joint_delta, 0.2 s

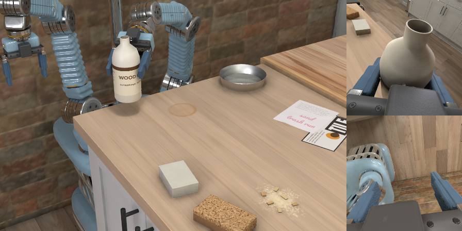R joints 62 -21 26 75 -7 111 -40, 247 -421 959, 0 0 -100, 0 -100 0, 94. L joints -46 33 13 56 -33 40 15, 538 -234 1043, 67 -65 -37, -69 -72 1, 74. Torso joints 254. Camera 1683 -749 1613, -76 43 -49, 51 86 -2

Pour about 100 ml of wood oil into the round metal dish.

R500500500500500499500500 L518416486607498478522490
